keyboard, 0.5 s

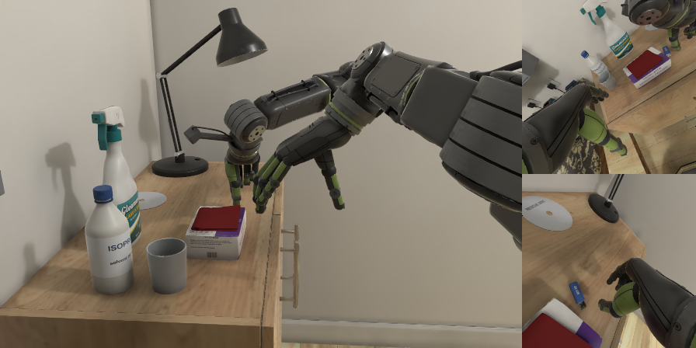R -58 362 921, 0 100 1, -14 -1 99, 20, tips 15 22 125, 15 71 125, 6 44 74, -10 40 66, -21 39 60. L 60 255 631, 0 100 0, 100 0 -7, 96, tips 15 12 123, 21 -106 124, 4 -106 125, -13 -107 122, -28 -104 102. Camera 405, 0 32 95, 100 0 0

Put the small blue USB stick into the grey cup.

R> a3 s5 q20 x1
